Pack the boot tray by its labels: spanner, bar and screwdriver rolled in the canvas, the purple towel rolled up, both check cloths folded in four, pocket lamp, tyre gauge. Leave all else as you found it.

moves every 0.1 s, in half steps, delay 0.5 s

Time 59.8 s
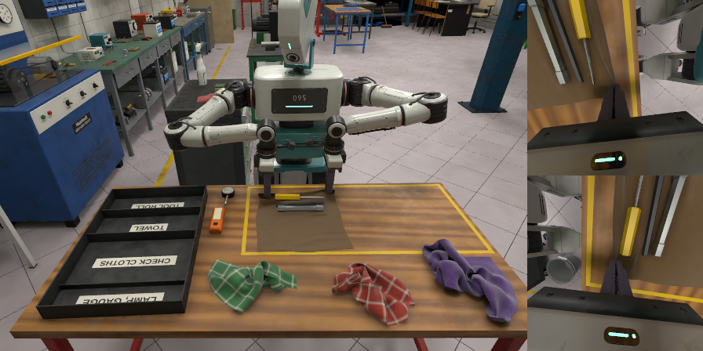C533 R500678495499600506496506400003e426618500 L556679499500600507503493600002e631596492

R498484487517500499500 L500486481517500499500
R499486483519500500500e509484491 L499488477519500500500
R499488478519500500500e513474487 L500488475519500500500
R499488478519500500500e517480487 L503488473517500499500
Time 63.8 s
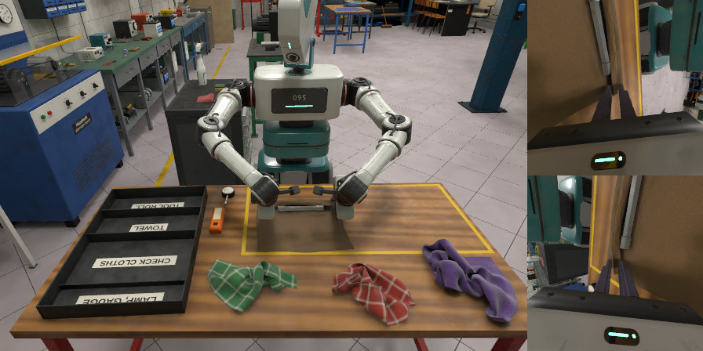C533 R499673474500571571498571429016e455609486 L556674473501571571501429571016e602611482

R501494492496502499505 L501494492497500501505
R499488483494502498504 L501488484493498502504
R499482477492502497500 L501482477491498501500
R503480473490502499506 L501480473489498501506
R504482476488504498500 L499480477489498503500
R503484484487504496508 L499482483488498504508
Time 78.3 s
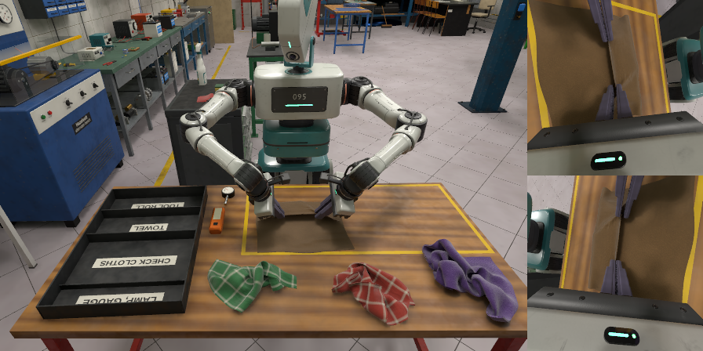C533 R511673459535583544498547412002e442607490 L540674459467583545502453588008e614609485

hold
hold
R500504500502500501500 L500502500504500499500
R498506499506500502500 L500504500506498500500
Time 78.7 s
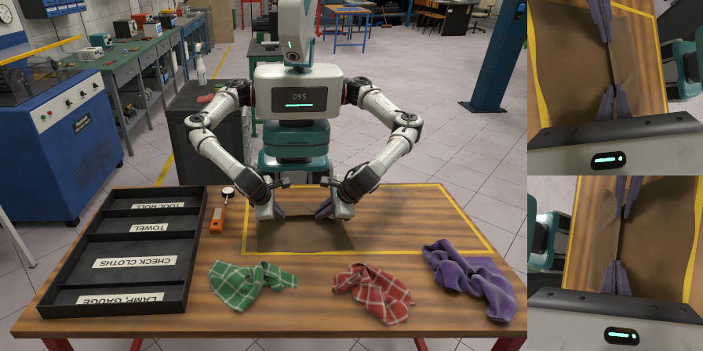C533 R511673459535581547498550414002e445609488 L540674459467581548502450587008e611610484

R499510502508500501500 L500508500506498500500
R501510503506500500500 L500508500509500499500
R499508504506500500500 L500506500
R497508503506500502500 L500506500504500499500
hold
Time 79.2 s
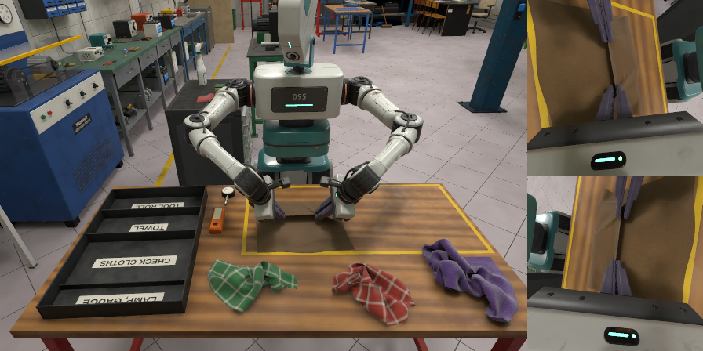C533 R511673459535581546498550414002e445609488 L540674458467581548502450587008e610610484

L500502500502500501500
hold
hold
hold
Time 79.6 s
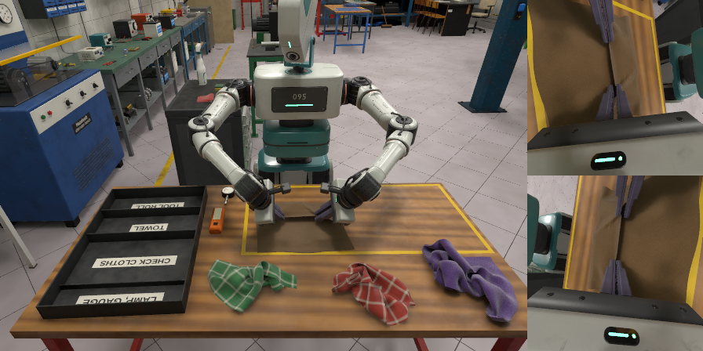C533 R511675459535579551498555416002e448611488 L540675458467578552501445583008e607612483

R500500500500500500514 L500500500500500500508
R500500500500500500510
hold
hold
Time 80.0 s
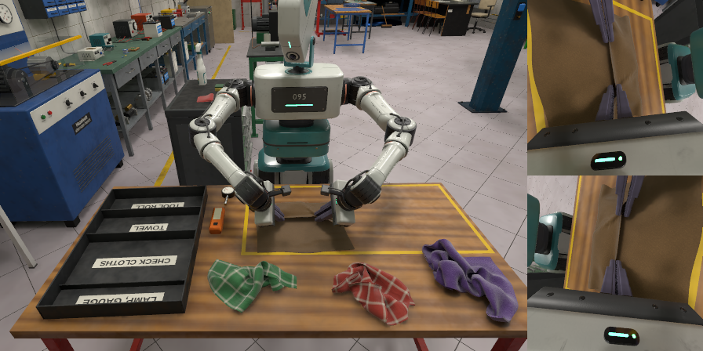C533 R511676459534578552498556417002e449611487 L540676458467577554502443582008e606613483

hold
hold
hold
hold
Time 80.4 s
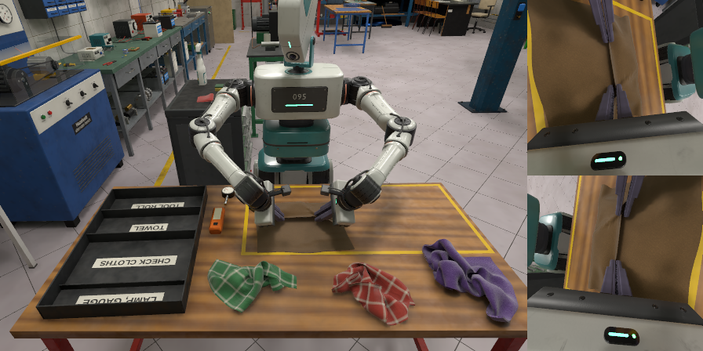C533 R511676459534578552498556417002e449611487 L540676458466577554502443582008e606613483

R499494496498500499503 L502494494496500499505
R497488489494500498506 L503488491494500500503
R497482484492500499500 L506484487492500499500
R496480482492500499508 L505482485492500499500
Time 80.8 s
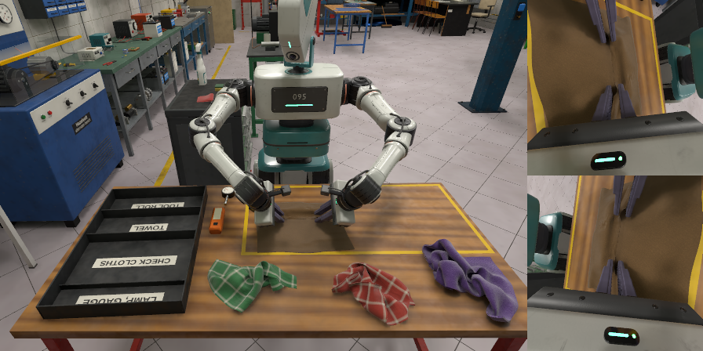C533 R511676459534578552497556417012e449611487 L540676458466577554502443582016e606613483

R497482482492500499500 L503480486489500501500
R498484487489500501511 L503482491487500500510
R499486497485500501500 L503486497485500499500
R500488506483500501511 L501488504484500499523
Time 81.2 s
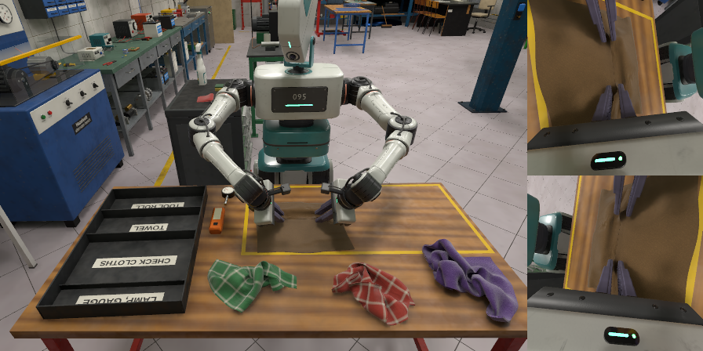C533 R511675459535579551498555417012e448610488 L540675458467578552501445583016e607611483

R504488514481500500500 L499490515481500500500
R506488521478500501511 L501490522478500501515
R506488527477500501500 L502490526477500501500
R504488531475500500511 L501490530475500500511
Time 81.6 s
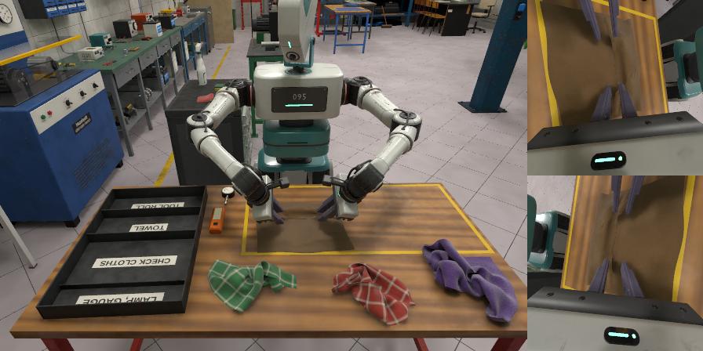C533 R510671455535582545498548412031e447607488 L541671455467583545501452588019e610608483

R506490534474500502500 L498490531473500499500
R506492534474500502510 L499492534475500500511
R506492532475500500500 L500494532477502501500
R504492527477500501511 L499496527477502499511
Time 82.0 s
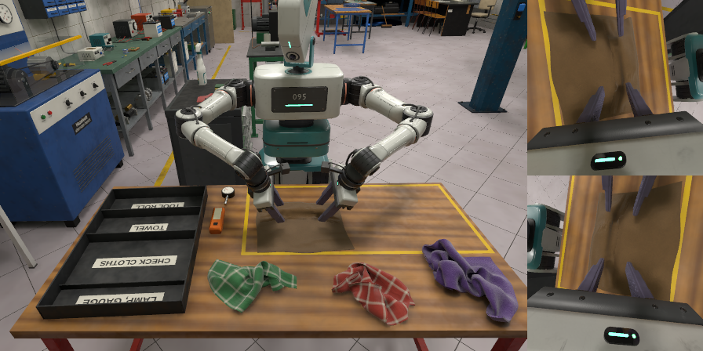C533 R511669457534588534498537407051e437603492 L541669457467588535501464593051e620604486

R504494520480498502500e482480515 L500496519479500499500
R504496514485498501500 L501496515483500501500
R502498507492500499500
hold
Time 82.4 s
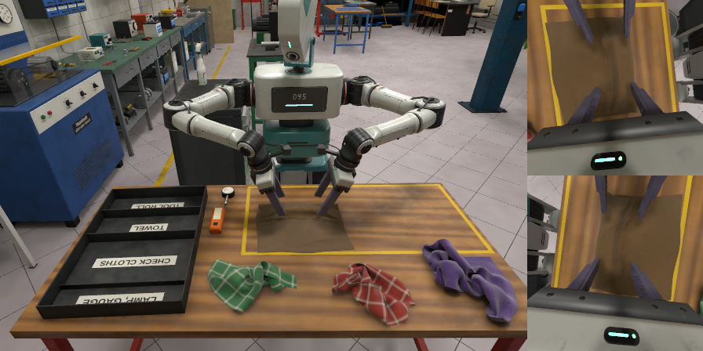C533 R512666465533594513497515401074e427598498 L541666464468594514501486599074e630600491

R500500500500500500500
hold
hold
R501506504500500500497 L501506504499500497496
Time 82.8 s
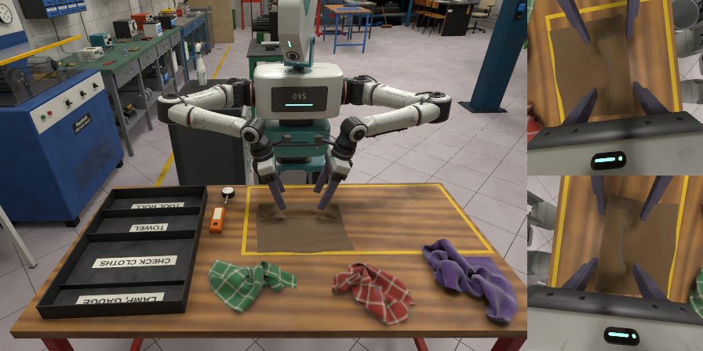C533 R513665469532595498498498400085e422595501 L541666469468595498501502600085e635597495

R501512509501500503493 L503512511499500497492
R500518513501500504500 L503516516499500497500
R499522515499500504489 L505520516501500496489e500498500
R500524513499500504500 L504522514
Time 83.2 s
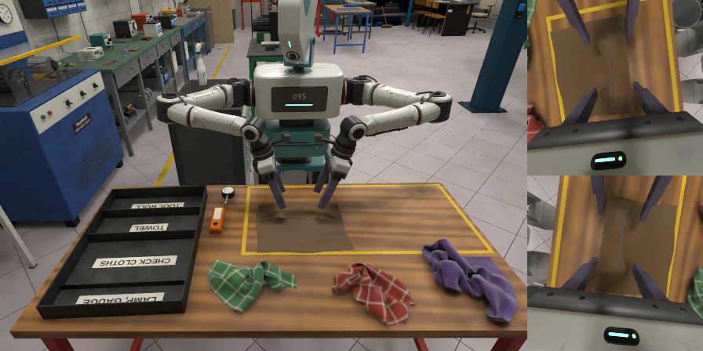C533 R513665470533595496497497400085e422595502 L541665469468595498502503600085e635597495

R501522511 L501520511499500497500
R502520507 L503520505
R499520502 L502520501
R499520502 L500520500
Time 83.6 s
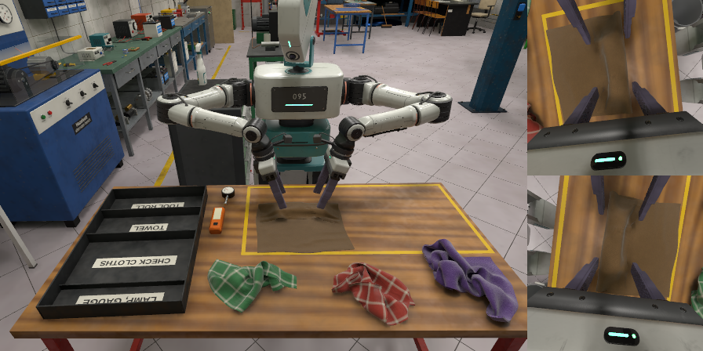C533 R513666471531595497497498400078e423595501 L542667471469595497502503600080e635597495

R499520502 L500520500500500500503
R499518502 L500518500
R500516500500500500503 L500516500
R500514500500500500503 L500512500
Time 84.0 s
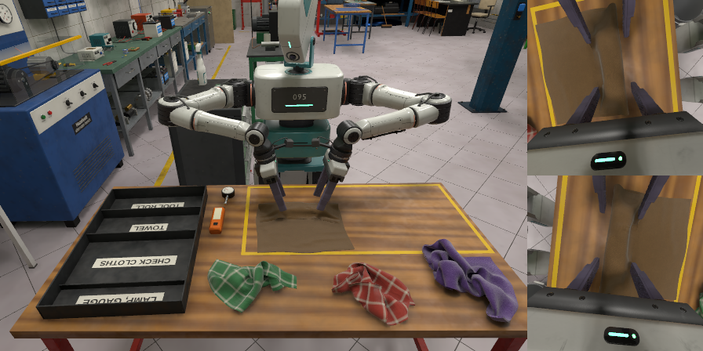C533 R513672474529596496497497400074e423597501 L542672474471596497502504600074e635598494

R500510500500500500503 L498508499500500500495
R500506500500500500503
R500502500500500500495 L500502500
L502500501500500500505
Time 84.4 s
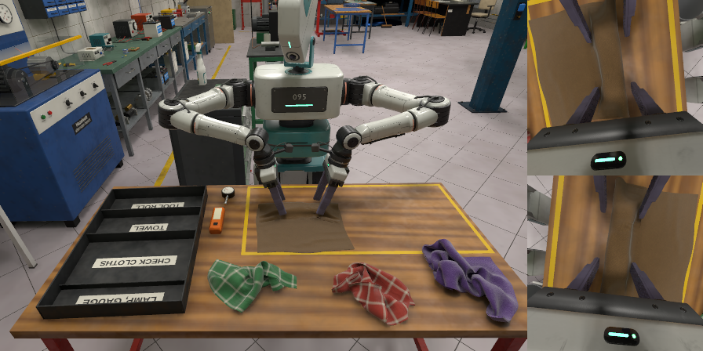C533 R513676474529596496498497400074e423599501 L542677474471596497502504600074e635600494

hold
R500500500500500500505
hold
hold
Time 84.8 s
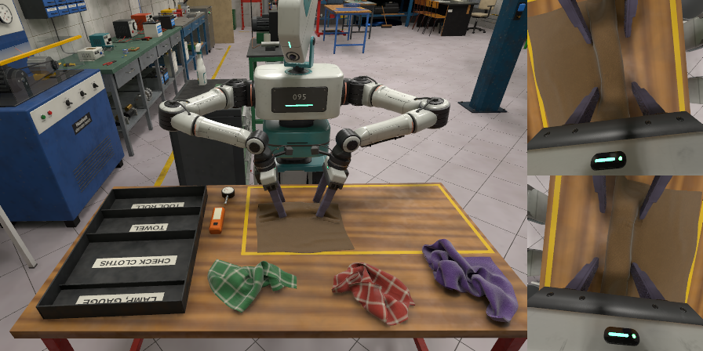C533 R513679474529596496498497400077e423600500 L542679473471596497502504600077e634601494

R501500498500500500496 L499500497500500500496
R501500496
R499500496502500501496 L499500496
R499498496 L499502496
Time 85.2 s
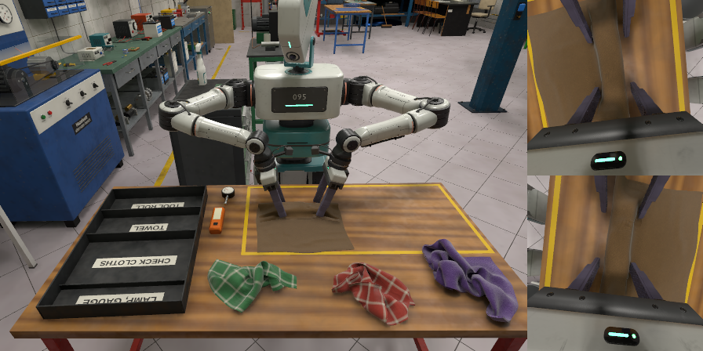C533 R513679474529596496498497400072e423600500 L542679474471596497502504600072e635601494

R499498496500500500496 L499502496502500501500
R499500496 L499502496502500501496
R499500496500500500496
L500500500500500500496
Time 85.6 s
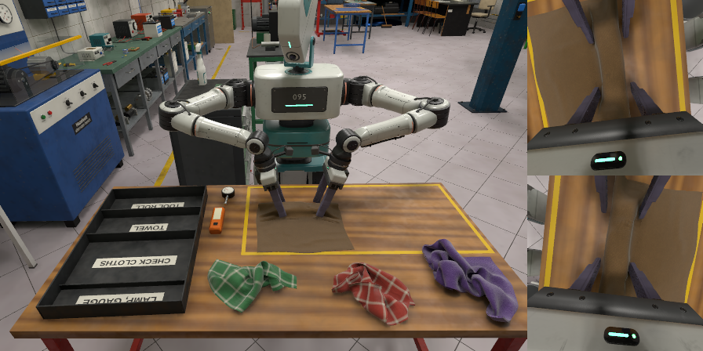C533 R513679474529596496498497400068e423601500 L542679473471596497502504600072e635601494

R500500500500500500496
L500500500500500500496
R500500500500500500496
L500500500500500500496
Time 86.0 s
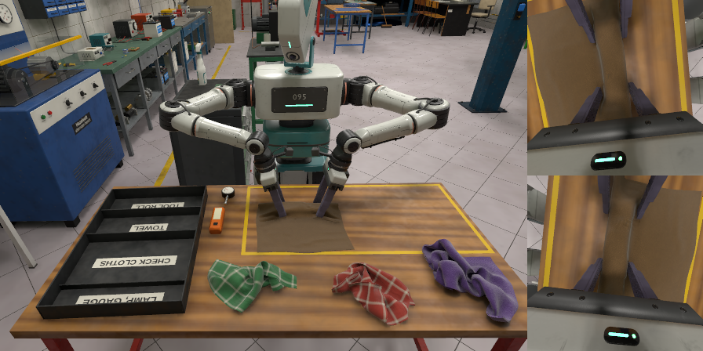C533 R513678473529596497498497400060e424601500 L542679472471596498502503600064e634602494

R500502500499500502496
L500500500500500500496
R500504500500502500496
R500504500500502500506 L500500500500502500496
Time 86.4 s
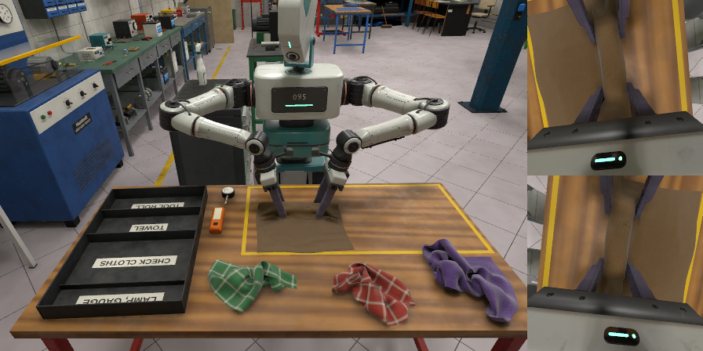C533 R513678473529596497498498400054e424601500 L542679472471596498502503600056e634602494

R500502500500500500506
R500500500500500500506 L500500500500500500496
R500500500500500500506
L500500500500500500496
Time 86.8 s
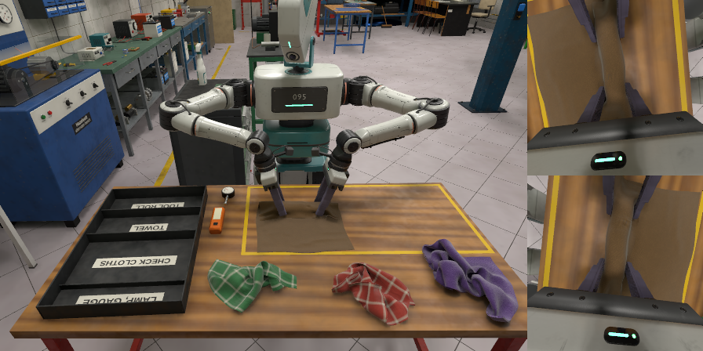C533 R513678473529596497498497400050e424600500 L542679472471596498502503600049e634602494

R500502500500500500506
L500500500500500500496
R500502500500500500506
R500500500500500500506 L500500500500500500496
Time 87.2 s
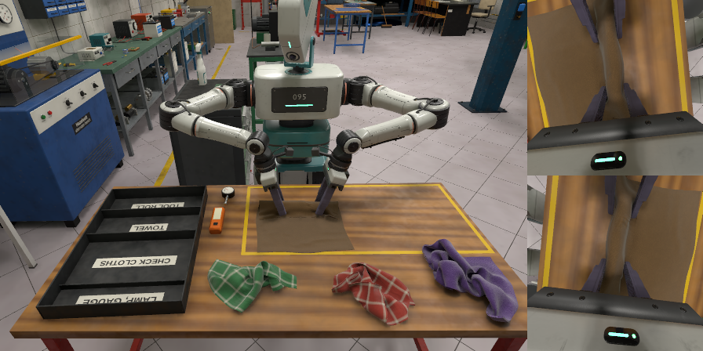C533 R513678473529596497497497400043e424600500 L542679472471596498502503600041e634602494

R500500500500500500506
L500500500500500500496
hold
hold
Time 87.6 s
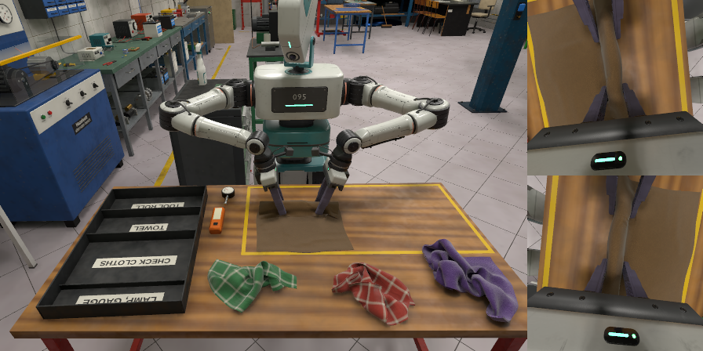C533 R513678473529596496497497400036e424600500 L542679472471596498502503600036e634602494

R499498502508500501504 L500496500506500500504
R499494502515500501500e511492493 L500490500515500499500
R499492502519500500500 L500488500520500498500e488494492
R500490500525500500504e517504487 L503488505520500498504
R502488501523500499504e516510489 L500486500523500499504
R499492502523500499504 L500490500523500499504
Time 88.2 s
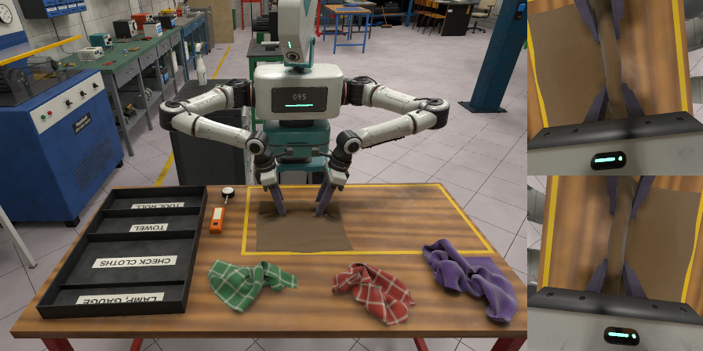C533 R513678473529596496498497400035e424600500 L542679472471596498502503600034e634602494

R501490498525500500504 L501490498525500500504
R501490498528498499500 L499490497527500501504
R501492496530500499500 L499494497530500499504
R499494496532500500500 L499494496530500498504
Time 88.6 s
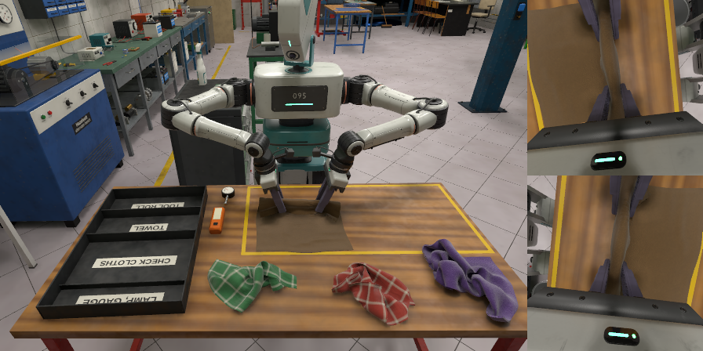C533 R513676473529595507497509400026e426599498 L542676472471595509502491600026e632601492

R501494496530500499500 L499494496530500499500
R501494496530500499500 L499496496530500499500
R500496494528500499500 L500496494528500499500
R499498491527500501500 L500500494527500501500
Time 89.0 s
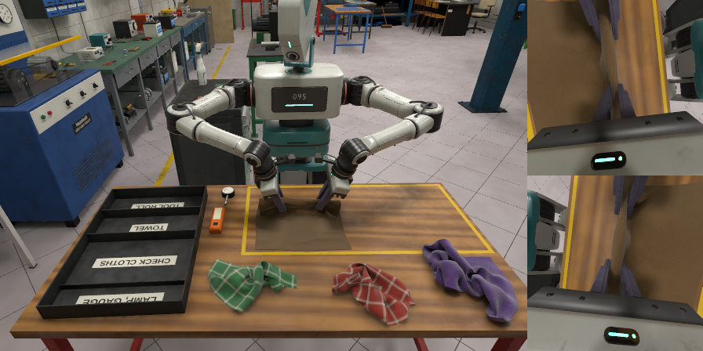C533 R513674473529592526498528404024e431602495 L542674472471592527502473596015e627604490

R499500491525500500500 L500502494527500501500
R501504492523500499500 L500502494525500500500
R500504494522500499500 L498500493522500499500
R501502498519500500500 L500502494518500497500
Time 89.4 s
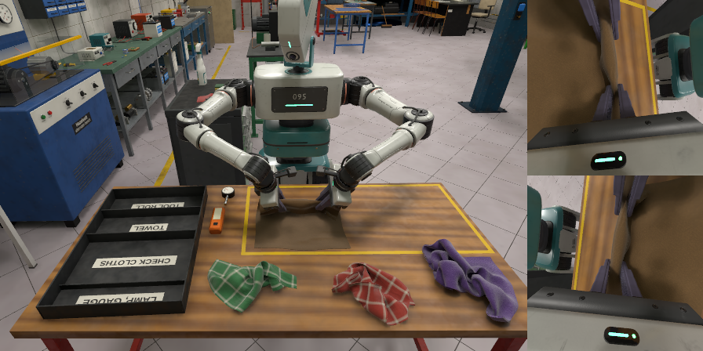C533 R513673471530582549498552415024e440606490 L542673471472582550502448586015e618608486

R500500500 L501500498511500499500
R500500500502500501500 L500500500
hold
hold
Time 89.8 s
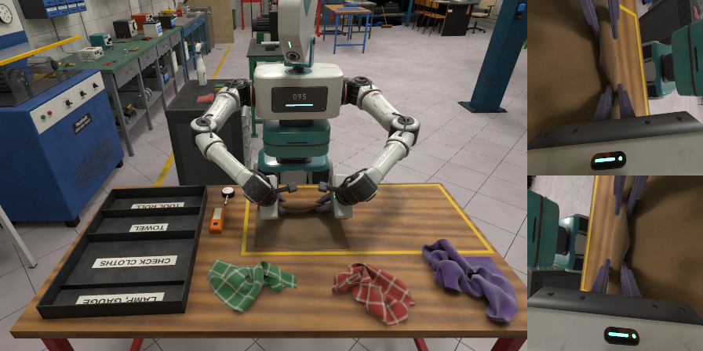C533 R513673469530570565498568427024e451612487 L542673469472570566502432573015e607613483

hold
hold
hold
hold
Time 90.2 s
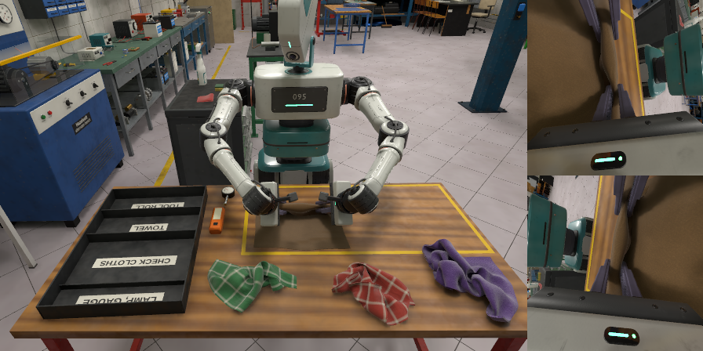C533 R513673469530564571499575433024e457614486 L542673468472564572501425567015e601615483

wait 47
R499500496 L499500496
R501500492 L500500494
R501500490 L501500492
R499500489497500501500 L499500489497500501500
R497500489496500501500 L501500485
R498498487 L501500485497500501500
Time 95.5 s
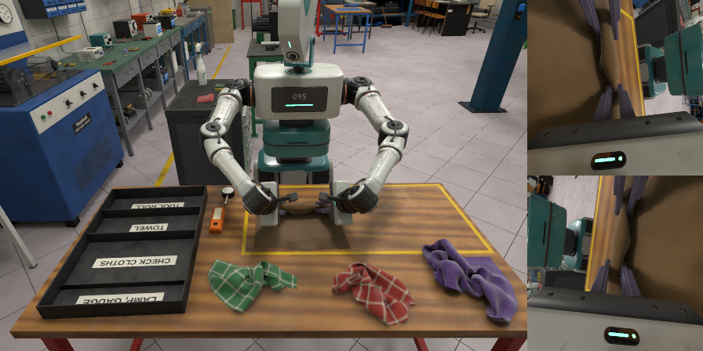C533 R513673469530564571498574433024e457614486 L542673468472564572501426567015e601615483

R500498487498500499500 L500500487
R500500487 L500500487498502499500
R497502489496500501500 L499502489496500501500
R499504489 L501504492496500501500
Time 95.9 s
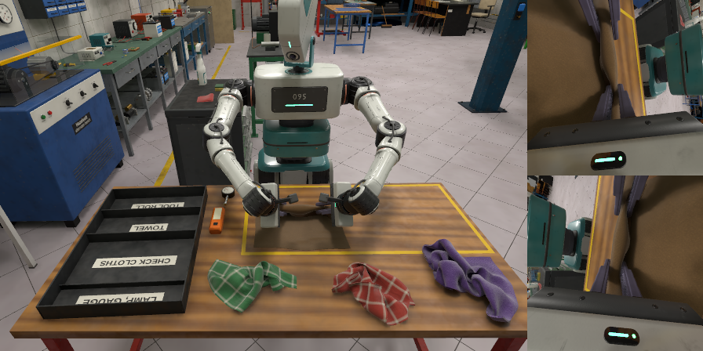C533 R513673467530564570498574433024e460614485 L542673466472564571501426567015e599615482

R499506489496500501500 L501506490
R501508490 L499510489497500501500
R499506491498500499500 L499508491
R502506494496500499500 L500506494497500501500
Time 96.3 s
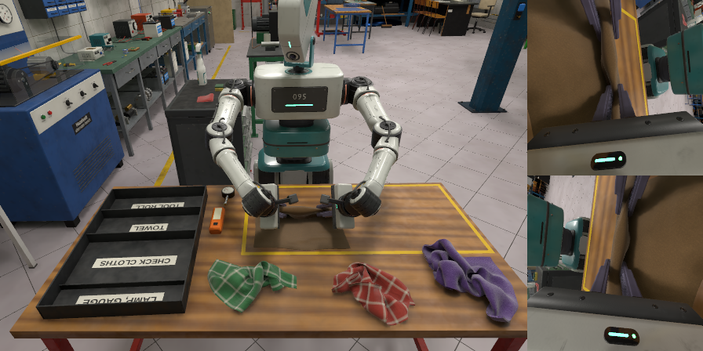C533 R513673464530566569498573432024e463614485 L542673463472565570502427568015e594615482

R501504498 L499504497498500499500
hold
hold
hold
